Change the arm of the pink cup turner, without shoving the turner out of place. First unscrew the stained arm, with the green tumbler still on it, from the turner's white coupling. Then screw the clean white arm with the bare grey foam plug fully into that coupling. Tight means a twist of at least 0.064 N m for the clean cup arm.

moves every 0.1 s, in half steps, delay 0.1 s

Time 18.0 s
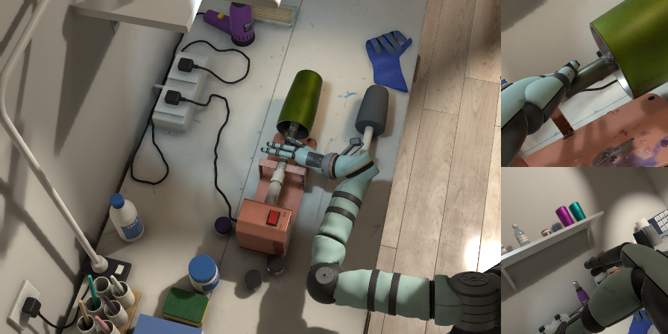C561 R630814482402505481481471594080t513490603i518589604m503589605e750814466 L508882471460583538587547489026t547413562i523379581m505369583e523860380

L546502487m498501502e503512508
L546502487m498503504e505512511
L535500490m497504505e505512511
L517490494i498502502m497504505
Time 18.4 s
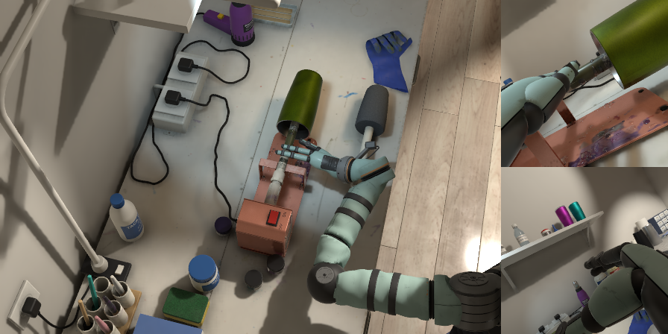C561 R630814482402505481481471594080t513490603i518589604m503589605e750814466 L517882469459583539587548489028t547413562i524377579m505367581e523862381

L504478498i498502501m497504505
L500466498i499501500m497504506
L492468499i500498498m499503504
L478482504i501497496m501501501
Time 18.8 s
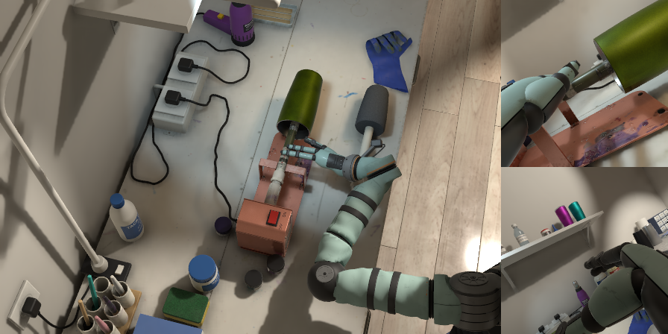C561 R630814482402505481481471594080t513490603i518589604m503589605e750814466 L519878468460583538587547489025t547413562i521381584m502371585e523862382

L467496509m501500499
L463500510m501499498
L471508505i501498498
L488520501
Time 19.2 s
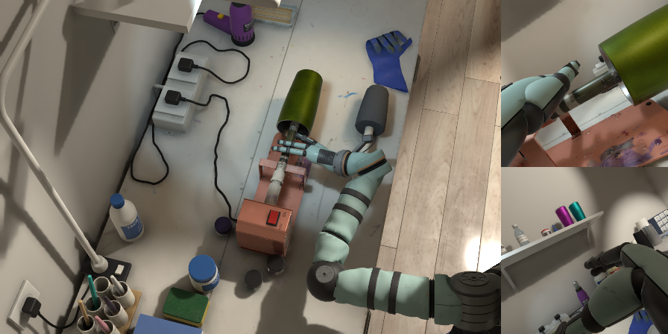C561 R630814482402505481481471594080t513490603i518589604m503589605e750814466 L512876470460583538588547489024t547413562i522380583m503372586e523859381

L498524498
L502524498i500498498e502506502
L511516495
L527506491i500501501m500501501
